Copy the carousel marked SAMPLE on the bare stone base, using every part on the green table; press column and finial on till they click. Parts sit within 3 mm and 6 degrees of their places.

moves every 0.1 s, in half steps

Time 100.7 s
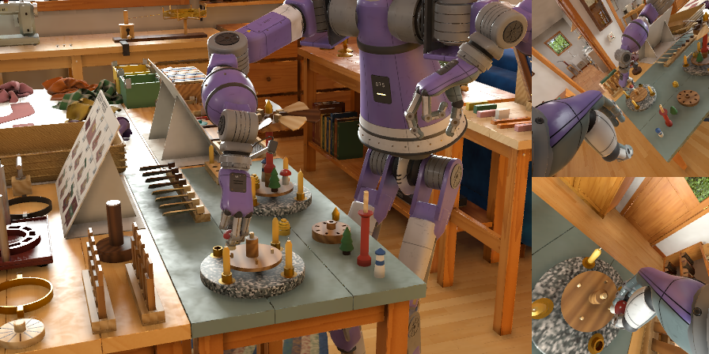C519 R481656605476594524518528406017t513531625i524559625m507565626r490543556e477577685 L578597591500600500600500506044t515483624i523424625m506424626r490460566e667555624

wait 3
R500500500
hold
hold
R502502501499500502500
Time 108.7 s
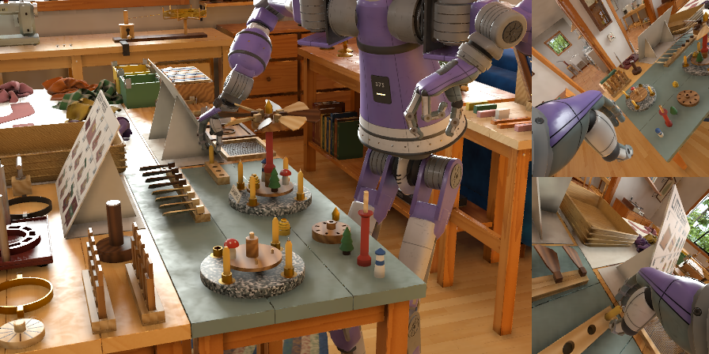C519 R457661783500600500426500567034t515522625i523571626m507571625r490540566e503557808 L578597591500600500600500506044t515483624i523424625m506424626r490460566e667555624

R500524500t501507498i500496499m499495499r500500499e467504485
R500514500t500502500i500499500m500499500r500500501
Rt500505499i500497500m500498499r500500499
Rt500507499i500496500m500497499r500500497
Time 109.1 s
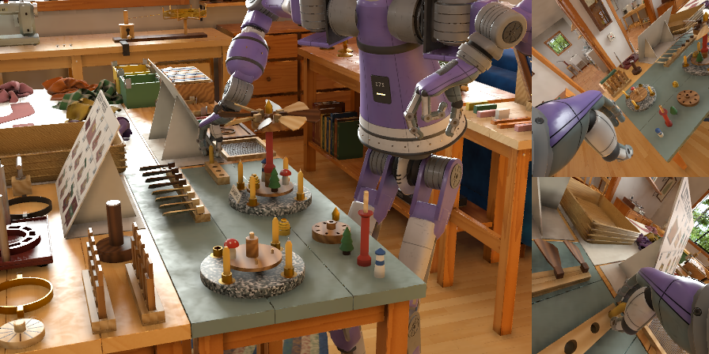C519 R457665783500600500426500567026t515527624i523568625m507568625r490540566e499557806 L578597591500600500600500506044t515483624i523424625m506424626r490460566e667555624

Rt500499500i500499500m500500501r500500501
Rt500499501i500499500m500499501r500500502
Rt500501501i500496500m500496500r500500502
Rm500494500e489492495
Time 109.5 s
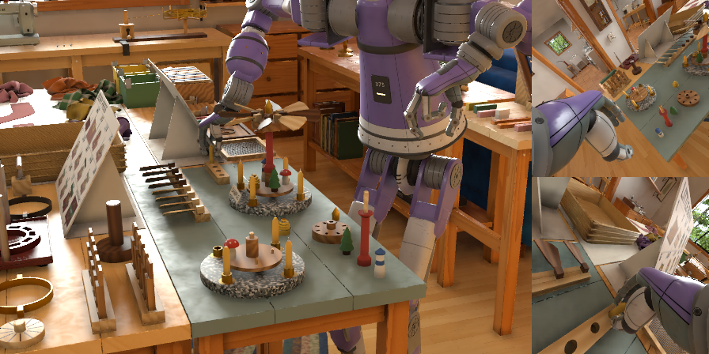C519 R457664783500600500426500567022t515529624i523565625m506565625r490540566e499557806 L578597591500600500600500506044t515483624i523424625m506424626r490460566e667555624

Rt500504500m500495500
Rt500504500i500496500m500495500
Rt500504500m500495500
Rt500504500i500496500m500495500
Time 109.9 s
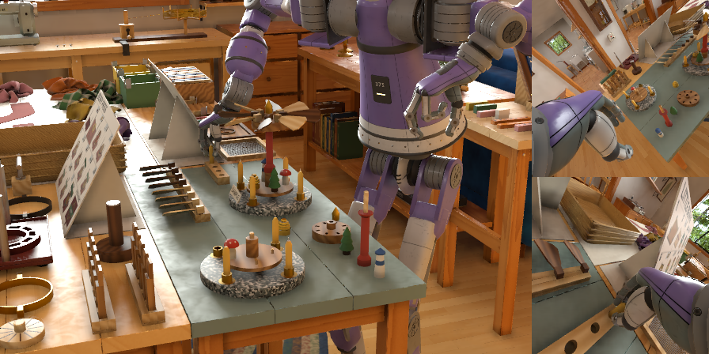C519 R457664783500600500426500567011t515534624i523560625m506559625r490540566e498556805 L578597591500600500600500506044t515483624i523424625m506424626r490460566e667555624

Rt500504500i500496500m500495500
Rt500499500i500496501m500500499
Ri500497500m500501499
Rt500508498i500498499m500496498r500500499
